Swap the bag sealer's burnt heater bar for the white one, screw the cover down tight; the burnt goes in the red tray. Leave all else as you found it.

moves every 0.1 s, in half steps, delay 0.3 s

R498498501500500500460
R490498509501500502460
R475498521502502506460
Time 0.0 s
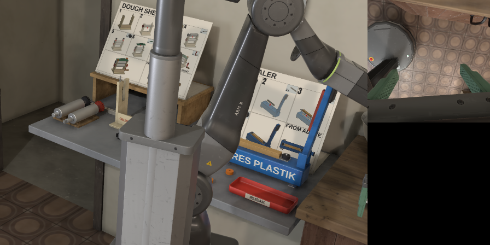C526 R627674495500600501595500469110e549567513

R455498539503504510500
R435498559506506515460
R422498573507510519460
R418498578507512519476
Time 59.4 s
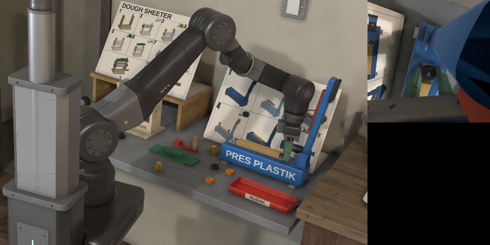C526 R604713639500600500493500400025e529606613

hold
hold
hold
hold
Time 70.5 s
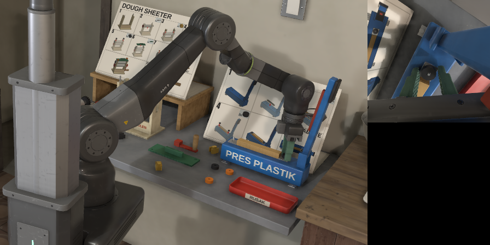C526 R604713640501600500498500400033e529606613

R498496499500602500500
R498496499500596500480
R498496499500562500500
R498498499500524500500
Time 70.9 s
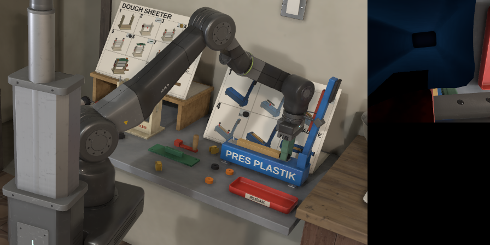C526 R604713639500600500439500421033e529606613

R498498499500506500500
R498498499500494500500
R497498497500456500500
R497498497500418500500
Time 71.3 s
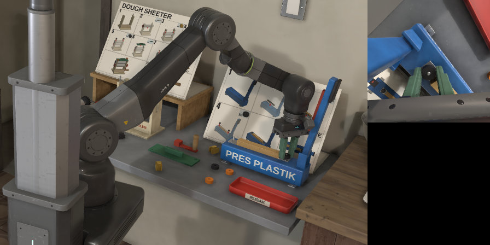C526 R604712639500600499409500458024e529606613

R498498499500402500500
R498498499500400500500
R498498499500398500500
R498498499502404499515
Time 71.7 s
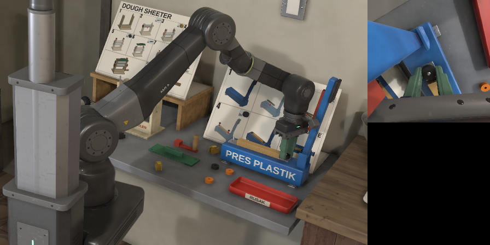C526 R604712639500600500427500432024e529606613

R498498499502438499509
R498498499500476500500
R498498499500494500500
R498498499500506500500
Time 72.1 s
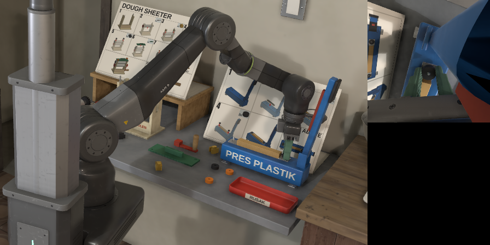C526 R604712639500600500499500400024e529606612

R498498499500544500500
R498498501500582500500
R498498501500598500500
R498498499500600500500
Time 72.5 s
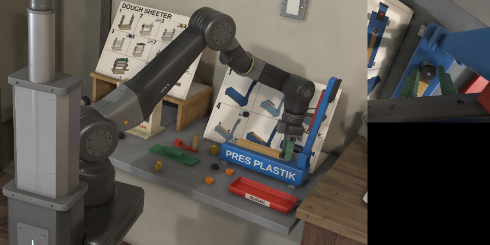C526 R604712639500600500498500400033e529606612

R498498499499602498500
R498498499499596498480
R498498499500560500500
R498498499500524500500
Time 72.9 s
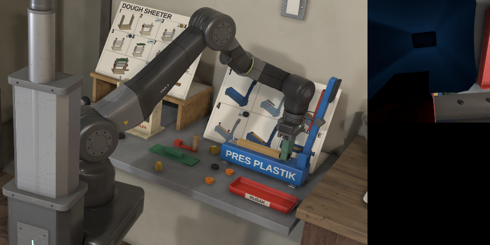C526 R604713639500600500438500421033e529606613

hold
R498498499500494500500
R498498499500458500500
R498498499500418500500
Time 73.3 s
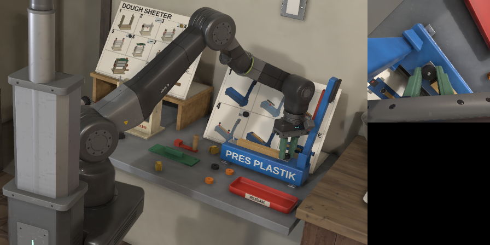C526 R604713639500600500409500458025e529606613

R498498499500400500500
R498498499500400500500
R498498499500400500500
R498498499500404500514
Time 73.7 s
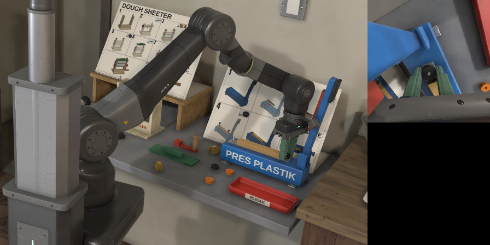C526 R604713639500600500434500425025e529606613

R498498499500438500507
R498498499500476500500
R498498501500494500500
R498498501500506500500
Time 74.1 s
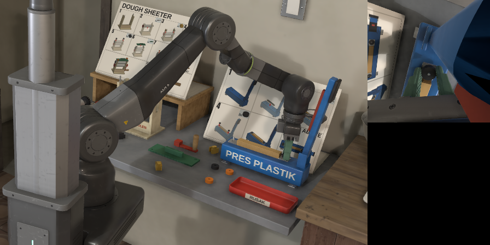C526 R604713639501600500493500400025e529606613

R498498499500542500500
R498498499500582500500
R498498499500598500500
R498498499500600500500
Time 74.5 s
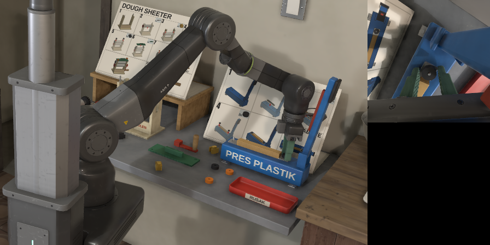C526 R604713640500600500502500400032e529606613

R498498499500602500500
R498498499500596500481
R498498499500562500500
R498498499499524498500
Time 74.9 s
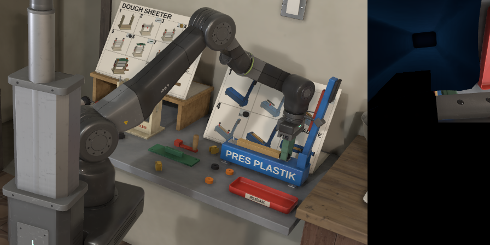C526 R604713639500600499431500427032e529606613

R498498499499506498500
R498498499502494499500
R498498499502456499500
R498498499500418500500
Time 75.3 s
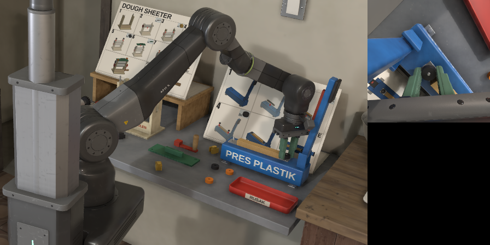C526 R604713639500600499409500458024e529606613

R498498499499402498500
R498498499499400498500
R498498499500398500500
R496498501502404499515
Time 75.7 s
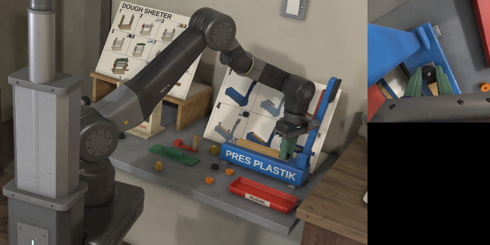C526 R604713639500600500427500432023e529606613

R498498499502438499509
R498498499500476500500
R498498499500494500500
hold
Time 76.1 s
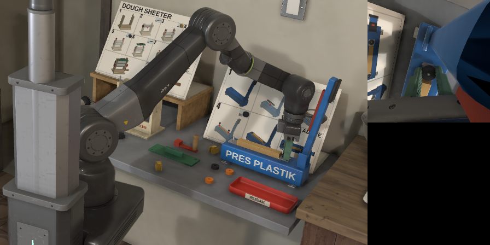C526 R604713639500600500499500400023e529606613

hold
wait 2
R498498499500544500500
R498498499500586500500
R498498499500600500500
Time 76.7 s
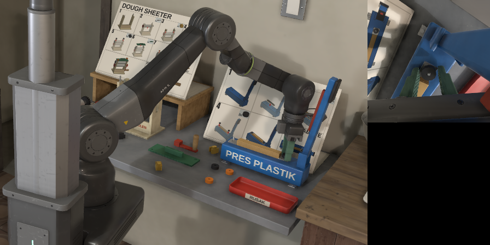C526 R604713639500600500504500400032e529606613

R498498499499600498500
R498496499499602498500
R498496501500596500481
R498498501500562500500
